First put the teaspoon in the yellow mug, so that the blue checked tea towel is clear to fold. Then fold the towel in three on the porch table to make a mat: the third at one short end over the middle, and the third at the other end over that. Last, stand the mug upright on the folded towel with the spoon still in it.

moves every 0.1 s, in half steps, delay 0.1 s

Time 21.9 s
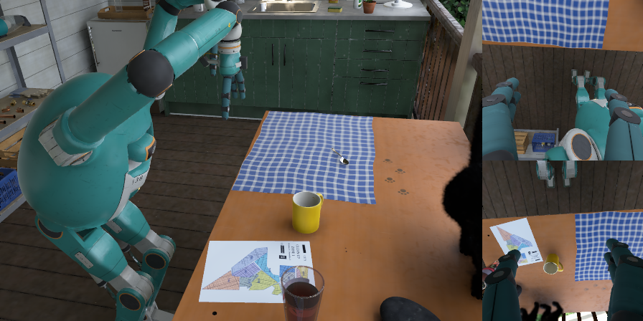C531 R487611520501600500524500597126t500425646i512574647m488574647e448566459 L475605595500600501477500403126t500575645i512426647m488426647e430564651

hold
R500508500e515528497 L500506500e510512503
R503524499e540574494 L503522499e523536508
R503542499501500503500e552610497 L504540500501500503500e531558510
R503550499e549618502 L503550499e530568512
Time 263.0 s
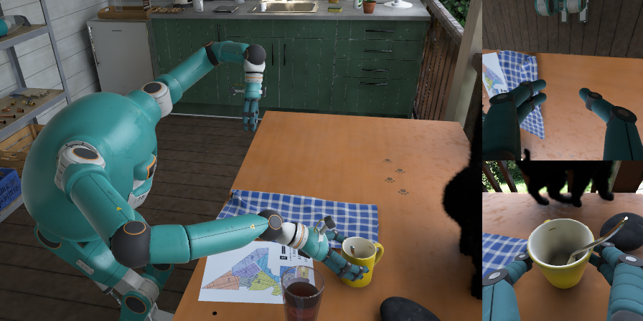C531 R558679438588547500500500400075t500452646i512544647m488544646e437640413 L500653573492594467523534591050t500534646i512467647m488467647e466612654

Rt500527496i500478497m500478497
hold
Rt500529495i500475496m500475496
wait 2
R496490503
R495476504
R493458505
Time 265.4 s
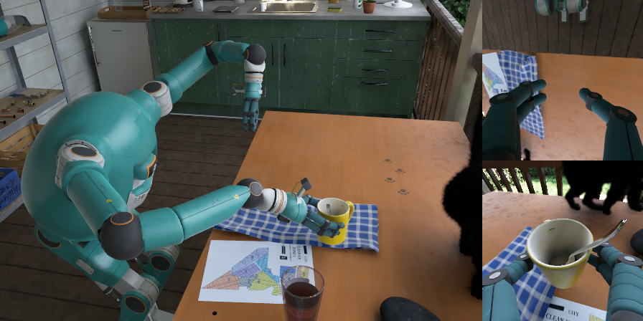C531 R544666465587547519521501402070t500454645i512542647m488542646e434633411 L500653573492594467523534591050t500534646i512467647m488467647e466612654

R464502585500478500500
R464506583500478500500
R465508581500480500500
R466512575500482500500
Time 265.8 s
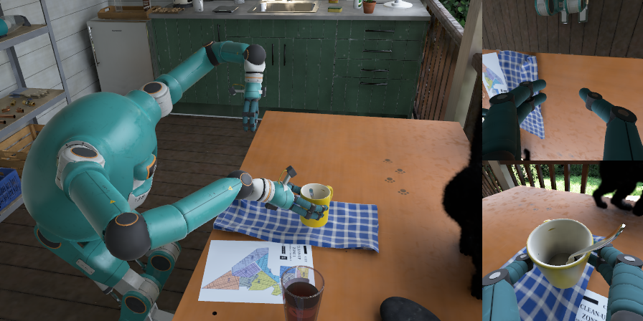C531 R537668484582547532536500407070t500454645i512542647m488542646e436635413 L500653573492594467523534591050t500534646i512467647m488467647e466612654

R471516566500484500500e516510513
R479518550500488500500e514512512
R484520537500490500500e512514511
R489526519500494500500e504516505
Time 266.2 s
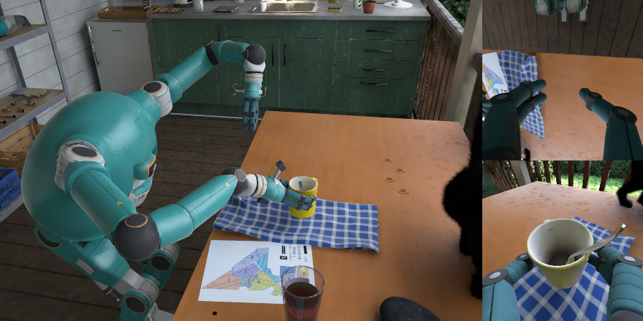C531 R532672496579547540545500411070t500454645i512542647m488542646e439638415 L500653573492594467523534591050t500534646i512467647m488467647e466612654

R495526509
R499524502
R500520500
R500512500
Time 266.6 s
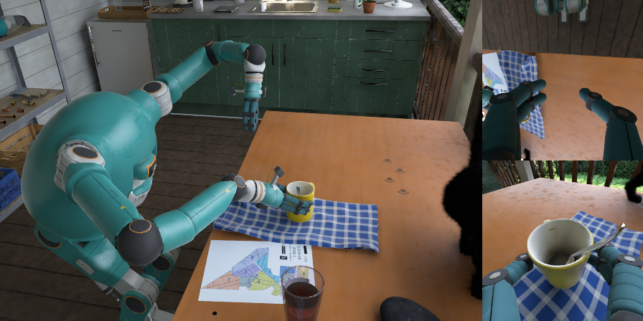C531 R531677497579547540546500411070t500454645i512542647m488542646e439642416 L500653573492594467523534591050t500534646i512467647m488467647e466612654

R500508500
hold
hold
hold
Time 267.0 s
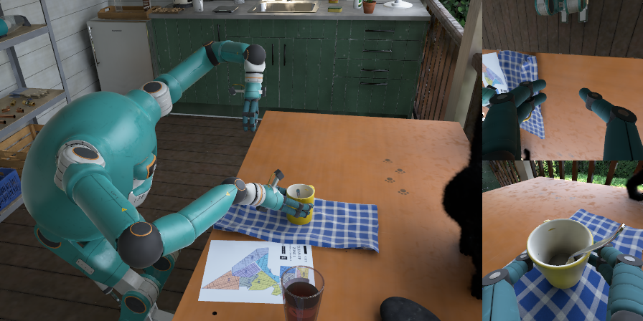C531 R531679497579547540546500411071t500454645i512542647m488542647e439643416 L500653573492594467523534591050t500534646i512467647m488467647e466612654

R500500500t500515499i500488499m500487499
Rt500501500i500500501m500500501
Rt500498500i500501500m500501500
Rt500497500i500502500m500502500
Rt500497500i500503499m500503499
Rt500493500i500509500m500509500
Rt500488500i500514500m500515500
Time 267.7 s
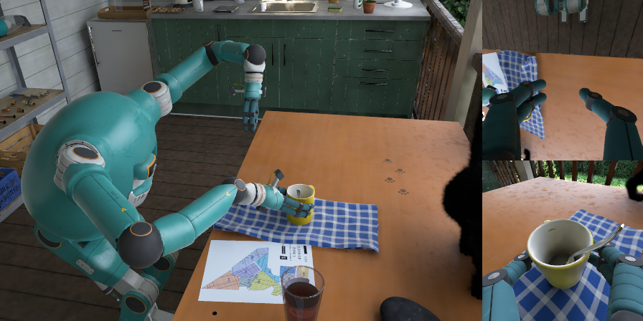C531 R531679497579547541546500411077t500451646i512545647m488544647e439643416 L500653573492594467523534591050t500534646i512467647m488467647e466612654

Rt500490500
hold
hold
hold
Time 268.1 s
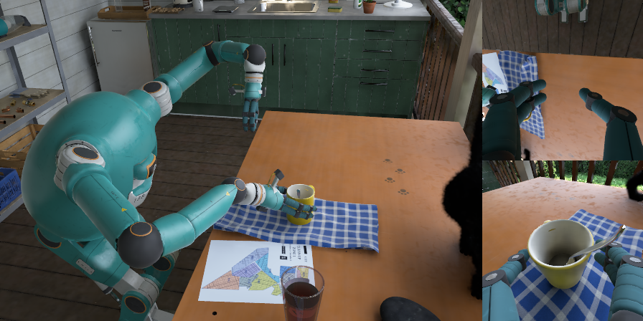C531 R531679497579547541546500411102t500440646i512558647m488559647e439643416 L500653573492594467523534591050t500534646i512467647m488467647e466612654

hold
R495496497t500499500i500501500m500501500
R486490492
R474478488t500497500i500504500m500503500
R464464483
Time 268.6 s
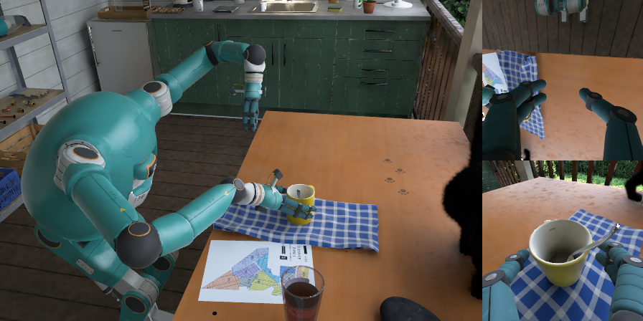C531 R529677496579547540546500411103t500439646i512559647m488560647e437641414 L500653573492594467523534591050t500534646i512467647m488467647e466612654

R463448480t500496500i500505500m500504500e470456476
R465436481e469444478
R469428485t500496500i500504500m500504500e469440481 L500500500
R476422489
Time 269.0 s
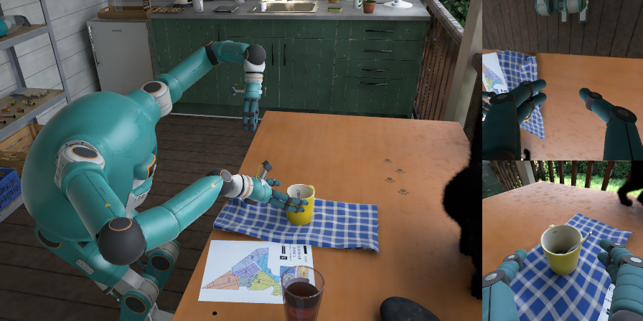C531 R521665492579546540545500411112t500435646i512564647m488564647e430630409 L500653573492594467523534591050t500534646i512467647m488467647e466612654

R484424491t500497500i500503500m500503500
R489426494
R491440495m500502500
R495456497
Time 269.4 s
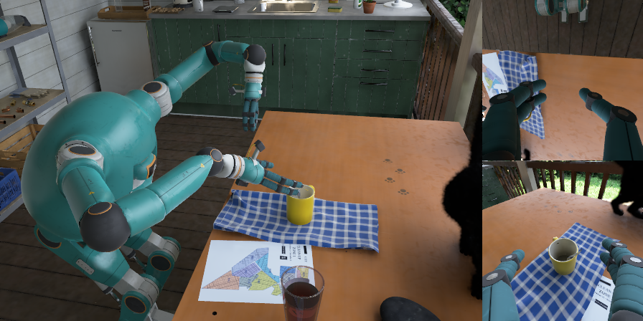C531 R518649490579546540545500411119t500431645i512568647m488567647e426621408 L500653573492594467523534591050t500534646i512467647m488467647e466612654

R496474498
hold
hold
hold
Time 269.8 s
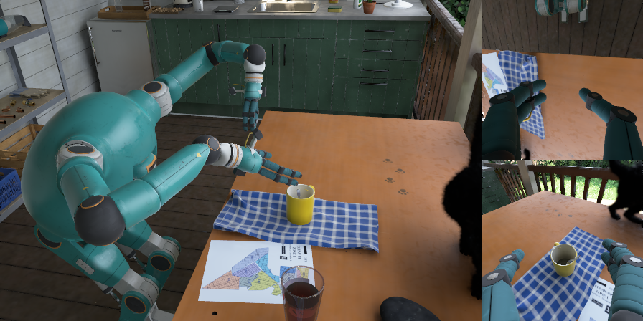C531 R517644490579547540545500411120t500431645i512568647m488568647e425620408 L500653573492594467523534591050t500534646i512467647m488467647e466612654

hold
hold
hold
hold
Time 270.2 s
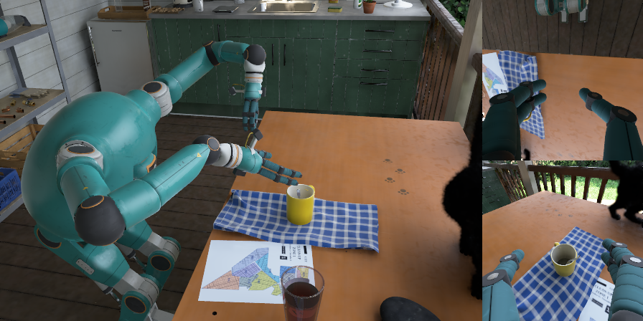C531 R517644490579547540546500411120t500431645i512568647m488568647e425620408 L500653573492594467523534591050t500534646i512467647m488467647e466612654

hold
hold
hold
hold
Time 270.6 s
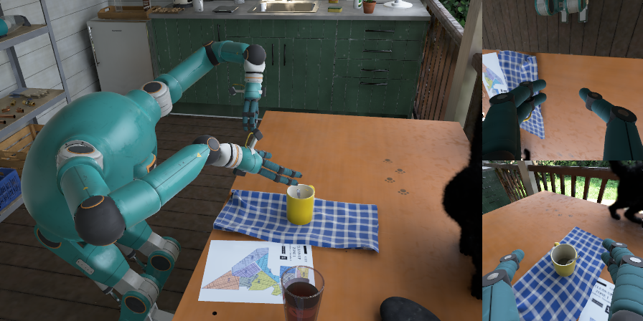C531 R517644490579547540546500411120t500431645i512568647m488568647e425620408 L500653573492594467523534591050t500534646i512467647m488467647e466612654

done
